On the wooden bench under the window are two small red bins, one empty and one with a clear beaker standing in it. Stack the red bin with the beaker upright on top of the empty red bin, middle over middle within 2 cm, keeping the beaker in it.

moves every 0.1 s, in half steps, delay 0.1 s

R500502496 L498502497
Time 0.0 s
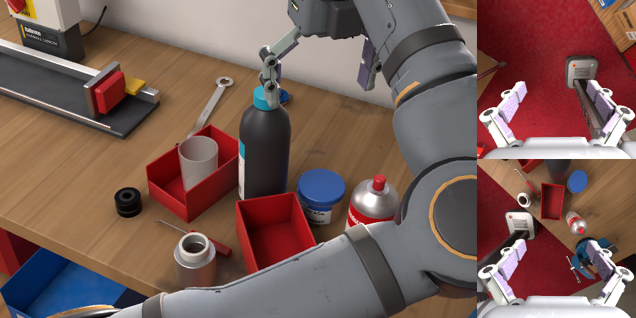C542 R525600391500600500596500529106e541581320 L316634342500600500596500529106e314552264

R500506496 L498506497
R500520496e498510497 L498520497e503514501
R500538496e499530498 L501538497e503532501
R500558496e501556502 L501558497e501550502
R500568496e502564503 L501568497e499558503
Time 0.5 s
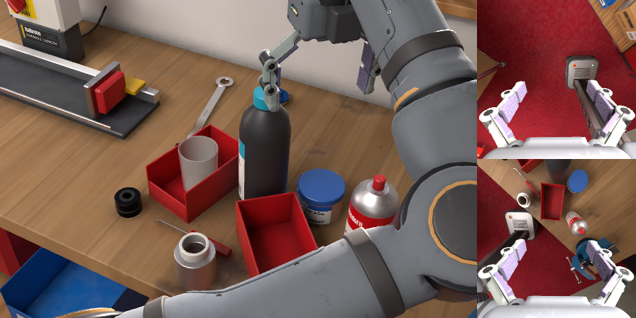C542 R525603391500600500596500529106e541585321 L316637342500600500596500529106e314556264

R500572496e502564503 L499570498e498562501
R500570496e500558500 L500568496e501562502
R500568493e499554498 L500566496e503560501
R500562493e498552497 L500560496e504558500
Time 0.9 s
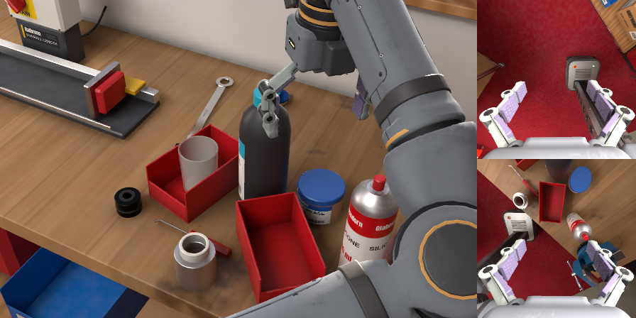C542 R525613391500600500596500529106e542594321 L316647342500600500596500529106e313564265

R500550493e494530490 L498550497e509550499
R501532495e494514490 L499532498e509532499
hold
R500506496
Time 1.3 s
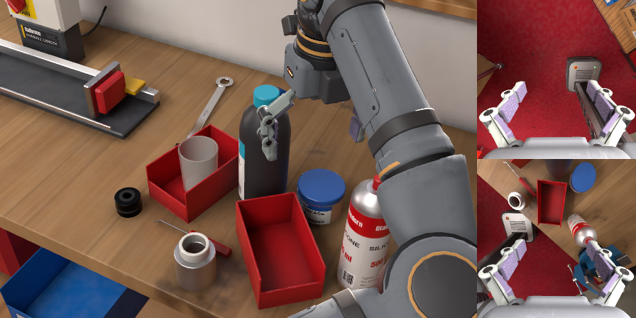C542 R525621391500600500596500529106e541602320 L316655342500600500596500529106e314573264

hold
hold
R486508504503498501460
R470514513504494502460
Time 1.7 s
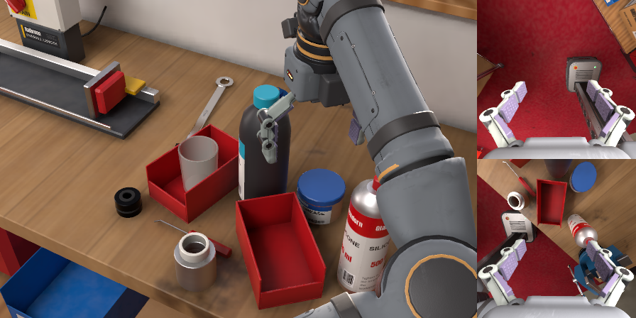C542 R525621391500600500596500529106e541602320 L316655342500600500596500529106e314573265

R441526525507488505460
R415538538511482507500
R392548549517478509460
R378554553518474511460 L498502497
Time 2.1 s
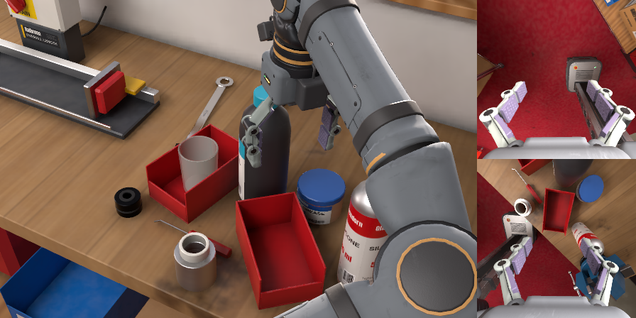C542 R514626397497600504593501537075e539595320 L316655342500600500596500529106e314573265

R373558556519472512460
R373562556520472514464
R376566558522470515500
R380572561522470515500
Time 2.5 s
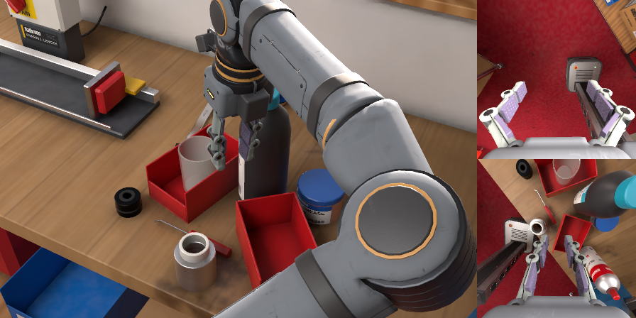C542 R494635405491599512586502550024e531583323 L316655342500600500596500529106e314573264

R388576570523468516500
R398580576523466516500
R417580581523468516500
R438576580522470515500
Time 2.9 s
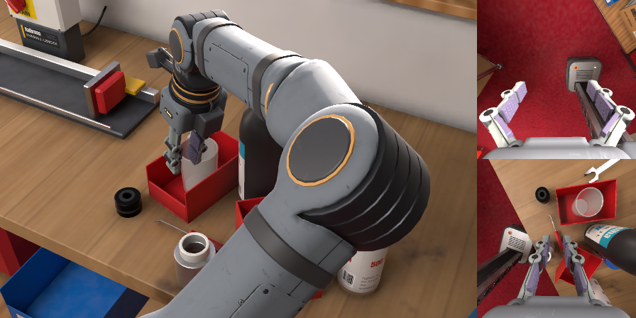C542 R478647416481596520576502565024e519574332 L315655342500600500596500529106e314573264

R460560567519478512500
R476544551514484508500
R489526529510490506500
hold
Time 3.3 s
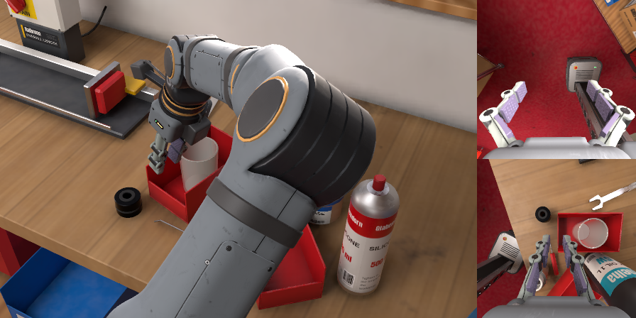C542 R472656426474593524569501573024e513574340 L316655342500600500596500529106e314573264

hold
hold
hold
hold
hold
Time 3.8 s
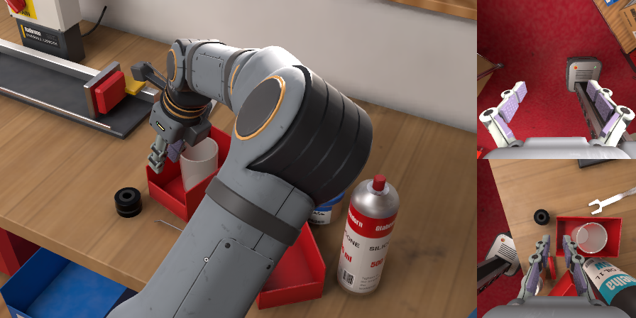C542 R472656427472593526568500573024e513575340 L316655342500600500596500529106e314573264

hold
hold
R501502495
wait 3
R501512497
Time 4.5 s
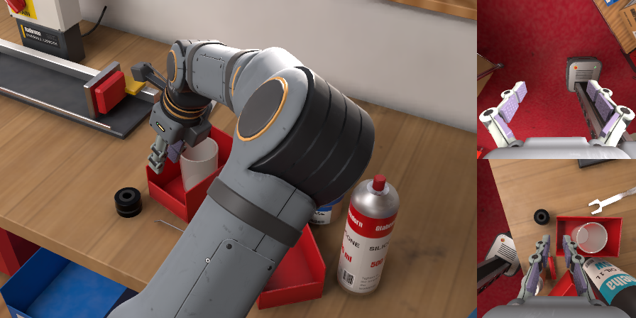C542 R472656426472593526568500573024e514575340 L316655342500600500596500529106e314573264

R501526497
R498550501
R495572503
R492588507500498500500
